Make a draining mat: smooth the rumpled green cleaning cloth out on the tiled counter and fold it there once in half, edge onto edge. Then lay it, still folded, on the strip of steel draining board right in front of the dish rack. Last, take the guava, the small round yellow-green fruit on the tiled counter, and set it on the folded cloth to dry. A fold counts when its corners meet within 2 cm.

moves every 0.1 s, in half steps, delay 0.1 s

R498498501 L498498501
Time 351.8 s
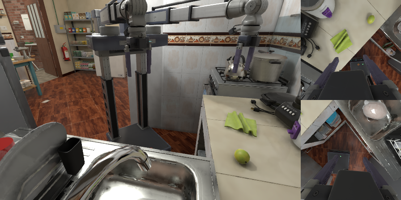C525 R491545416500600500414500448080e481482439 L604545426500600500414500448080e591482447

R507498502500496500500 L500498503500502500500
R518498504500490500494 L502498506500506500494
R534498504500482500500 L506498511500510500500
R545498506500476500489 L508498514500512500490
R559498507500470500500 L509498515500516500500
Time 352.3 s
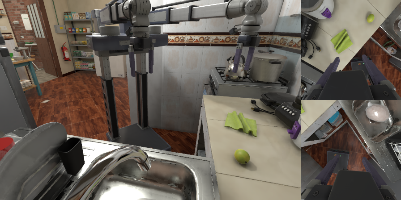C525 R497545416500600500420500440069e486482439 L605545427500600500412500453068e592482448

R567498508500466500494 L509498518500520500495
R573498509500462500500 L510498520500520500500
R576498510499460498495 L512498521500520500495
R576498510499460498500 L514498522500522500500
R576498510500462500495 L512498521500522500495
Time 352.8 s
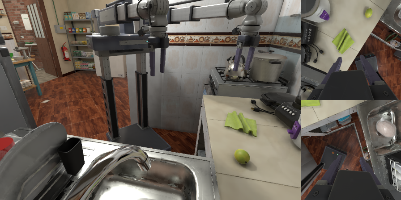C525 R513545418500600500440500420058e498482439 L607545431500600500406500467058e593482452

R575498508500462500500 L510498520500522500500
R575498508502462499495 L510498520500520500494
R575498508502460499500 L512498521500520500500
R573498509500462500494 L512498521500520500495
R573498509499462498500 L512498521500522500500
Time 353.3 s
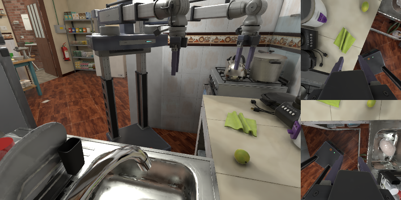C525 R533545420499600500472500404042e517482439 L610545436500600500401500486042e596482457

R576498510499462498495 L510498520500522500495
R576498510500460500500 L510498520500522500500
R573498509500460500495 L510498520499520498495
R573498509502462499500 L512498521499520498500
R573498509502462499495 L510498520500520500494
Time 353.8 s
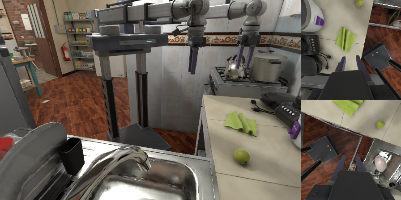C525 R552545422500600500505500400032e534482440 L613545441500600500400500504032e598482462

R575498508500462500500 L510498520500522500500
R575498508499462498495 L510498520500522500495
R575498508499460498500 L512498521500522500500
R573498509500460500494 L510498520500522500495
R573498509500462500500 L510498520500520500500
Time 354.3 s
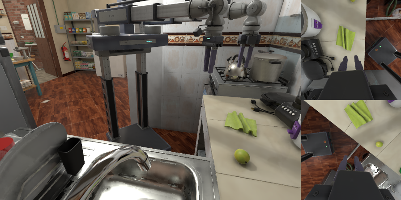C525 R570545424500600500538500407016e551482440 L616545446500600500403500523017e601482466

R573498509500462500495 L510498520500520500495
R575498508502462499500 L512498521500522500500
R575498508502460499497 L510498520500522500496
R575498508499460498500 L510498520500520500500
R573498509499462498500 L510498520500520500500
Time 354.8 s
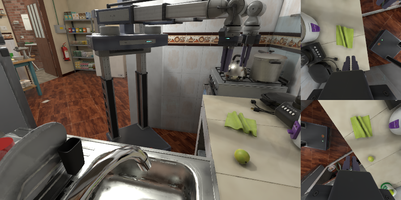C525 R589545425500600500566500425007e569482440 L619545450499600500408500540005e604482470

R569498510500464500500 L510498520500520500500
R562498508500468500494 L508498517499518498495
R551498506500472500500 L505498514500514497500
R538498503499480498500 L504496512502512499500
R522496503502488499500 L502496509500508500500
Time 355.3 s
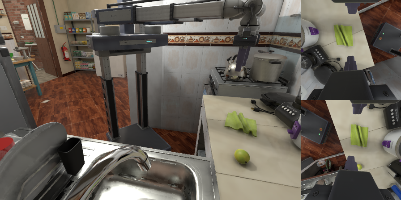C525 R602545427499600500582500443000e581482441 L622545454500600500414500551000e605482473

R510498503502494499500
R501498502500498500500
hold
hold
L497498500
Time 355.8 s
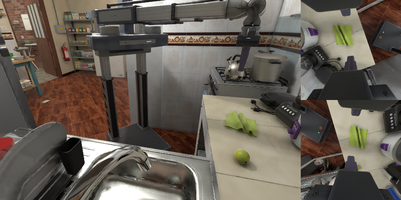C525 R605545427500600500584500446000e584482441 L622545455500600500416500554000e605482474

R497502500 L497502500
R496512501e497514500 L497512500e500514497
R496522501e497526500 L498522501e502526499
R498532501e498534501 L498532501e502534499
R500540500e500542500 L498540501e502542499
R498550501e500548500 L498550501e502548499
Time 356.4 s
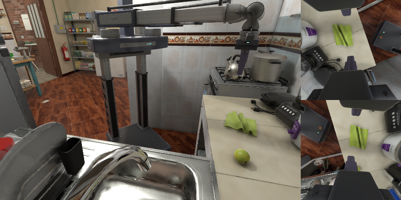C525 R605552427500600500584500446000e584489441 L622552455500600500416500554000e605489474

R498558501e498550501 L498558501e500550497
R498560501e498550501 L498560501e500550497
R498560501e500548500 L498560501e500548497
R497560500e497550500 L497560500e500550497
R497558500e497550500 L497558500e500550497
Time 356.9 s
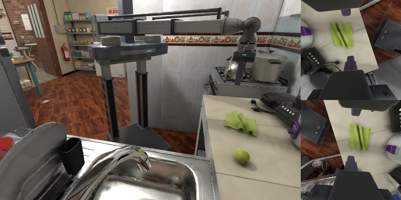C525 R605564427500600500584500446000e584501441 L622564455500600500416500554000e606501474

R497560500e497548500 L497560500e500548497
R498560501e498548501 L498560501e502548499
R498560501e498550501 L498560501e502550499
R498560501e498550501 L498560501e502550499
R498560501e498548501 L498560501e500548500
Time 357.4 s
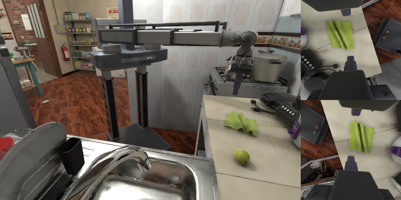C525 R605575427500600500584500446000e584511441 L622575454500600500416500554000e605511474

R498560501e498550501 L498560501e500550500
R498560501e498550501 L498560501e500550500
R498558501e498550501 L498558501e500550497
R498560501e498550501 L498560501e499550498
R498560501e497550500 L497560500e500550497
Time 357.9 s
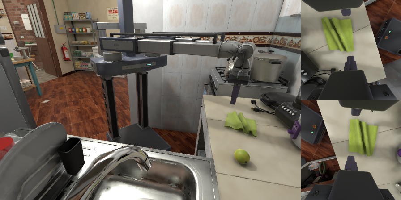C525 R605588427500600500584500446000e584524441 L622588455500600500416500554000e606524474

R497560500e497548500 L497560500e500548497
R497558500e497550500 L497558500e500550497
R497560500e497550500 L498560501e502550499
R498560501e498550501 L498560501e502550499
R498556501e498548501 L498556501e502548499
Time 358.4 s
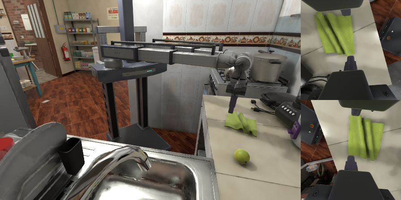C525 R605601427500600500584500446000e584536441 L622601454500600500416500554000e605536474

R498552501e498550501 L498552501e502550499
R498542501e498546501 L498542501e502546499
R498530501e498532501 L498530501e502532499
R498514501e498516501 L498514501e500516497
hold
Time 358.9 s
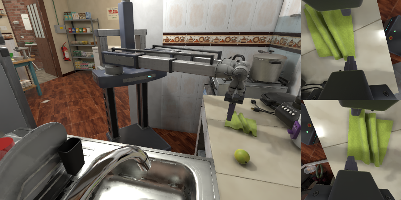C525 R605611427500600500584500446000e584548441 L622611455500600500416500554000e605548474

hold
hold
R498500501 L497500500
R498512501e497516500 L497512500e500516497
R498530501e499532498 L498528501e500532497
R497540500e499544498 L500540500e502544499
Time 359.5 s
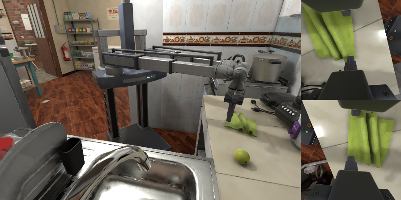C525 R605614427500600500584500446000e584551441 L622614455500600500416500554000e605551474

R497538500e499540498 L500538500e502540499
R498522501e500524500 L498522501e500524497
hold
L500502500
R502502499
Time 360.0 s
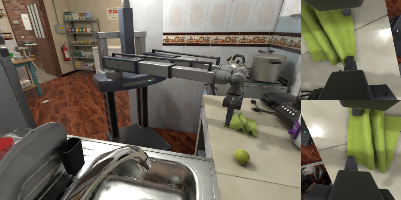C525 R604619427500600500584500446000e584556441 L622619455500600499416501554000e605556474

hold
hold
hold
R502498499 L499498498
R502496499 L499496498
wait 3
R492498503 L492498503
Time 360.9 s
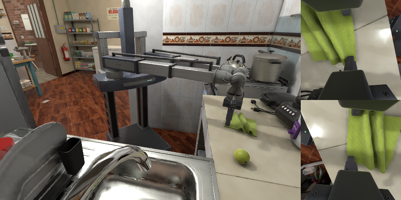C525 R604618427500600500584500446000e584556441 L622618455500600500416500554000e605556474

R483498508 L483498508
R471498515500498500500 L471496515500498500500
R465498520 L460496521
R457498523500496500500 L454498526500496500500
R452498527 L448498528
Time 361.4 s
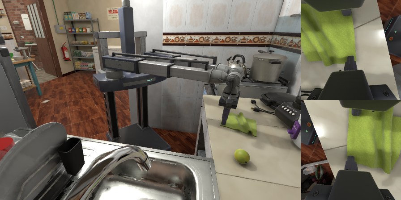C525 R598618431500600500585500448000e577556445 L615618458500600500415500552000e599556478

R454498526500496500500 L450498526
R457498523 L456498524501498502500
R466498519 L465498520
R475498514 L473498514
R486498508 L483498508
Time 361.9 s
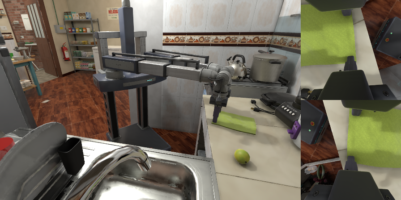C525 R590618436500600500586500449000e569556450 L606618464500600500414500551000e590556483

R492498503
hold
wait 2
R497490500e499492498 L498490501e498492501
R497480500e499482498 L498480501e498482501
R497472500e499476498 L497472500e497476500
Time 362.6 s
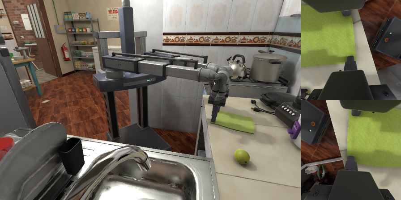C525 R589618436500600500586500449000e568555450 L605618464500600500414500551000e590555483

hold
R500490500
L500498500
hold
hold
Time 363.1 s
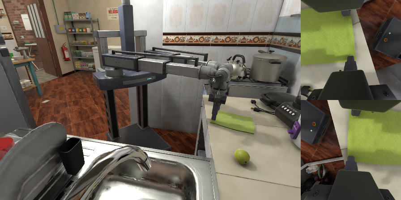C525 R589615436500600500586500449000e568552450 L605615464500600500414500551000e590552483

hold
R500498500500498500512 L500498503499496498512
R502498496500496500524 L500498503499496498524
R504498495500494500500 L501498504500494500500
R504498495500494500500 L502498503
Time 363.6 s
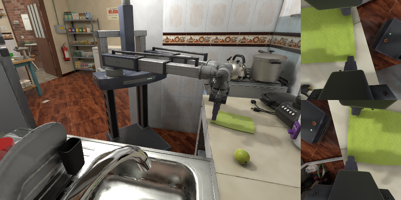C525 R589615435500600500587500451000e569552450 L605615464500600500413500549000e590552484

L501498502500496500500
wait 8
R497498500 L498498501
hold
hold
hold
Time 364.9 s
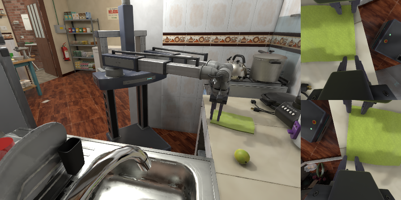C525 R590615435500600500588500452024e569552449 L606615465500600500412500547024e590552484

R498502501 L498502501
R498512501e497514500 L498512501e499514498
R498522501e497524500 L497522500e499524498
R498522501e499524498 L497522500e499524498
hold
hold
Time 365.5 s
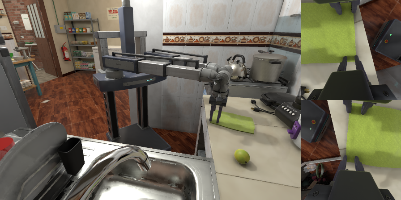C525 R590619435500600500588500452024e569556449 L606619465500600500412500547024e590556484

hold
R500500500
hold
R500500500500500500490 L500500500501500502490
R500500500502500499490 L500500500501500502490
R500500500502500499490 L500500500500500500490
L500500500500500500491
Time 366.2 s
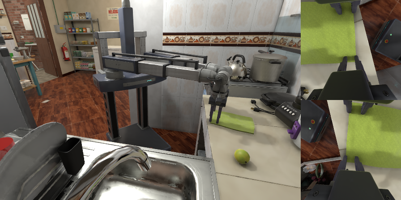C525 R589618435501600500588499452022e568556449 L606618465500600500412500547015e590556484

R499500498501500502491 L498500501500500500493
R499500498501500502493 L500500500501500502493
R499500498501500502493 L500500500501500502495
R499500498500500500493 L500500500
R499500498500500500495
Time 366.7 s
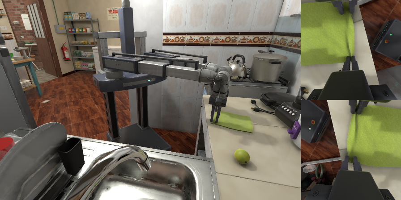C525 R590618435500600500588500452007e569556449 L606618465500600500412500547004e590556484

hold
hold
L500500500502500499490
hold
R499500498500500503490
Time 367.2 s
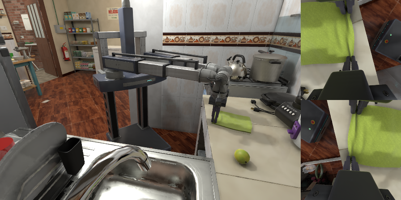C525 R590618435501600500588499452004e568556449 L606618465500600500412501547004e590556484

hold
hold
R499500498500500500500
hold
hold
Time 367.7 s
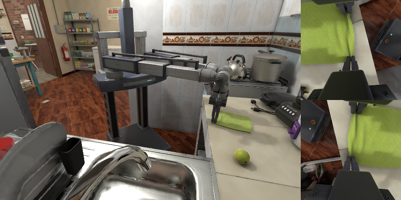C525 R590618435500600500588500452004e569556449 L606618465501600500412501547004e590556484

R499498498 L500498500
R499486498e500488500 L500486500e501488502
R499472498e500472500 L498472501e501472502
R497458500e500460500 L498458501e501460502
R497460500e500464500 L498460501500500500500e501464502
R497476500e500478500 L498476501e503478500
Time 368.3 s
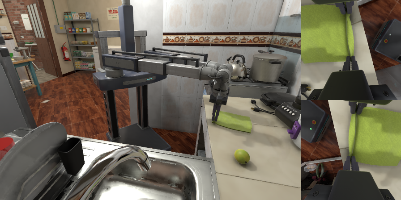C525 R590613435500600500588500452004e569550449 L606613464500600500412500547004e590550484

hold
hold
hold
hold
R488496507494500489500 L488496507495500491500
R474494512490500480500 L475494514490500480500
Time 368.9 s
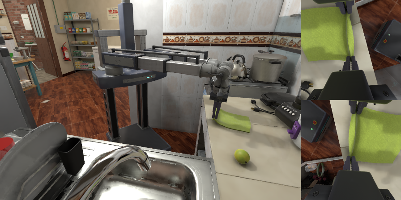C525 R590612435500600500588500452004e569549449 L606612465500600500412500547004e590549484

R459490522485500474500 L460490523486500473500
R454486523485500474500 L456486524485500471500
R464484518485500471500 L466484519485500471500
R479480509484500469500 L480480510484500469500
R504476495483500468500 L505476496484500469500
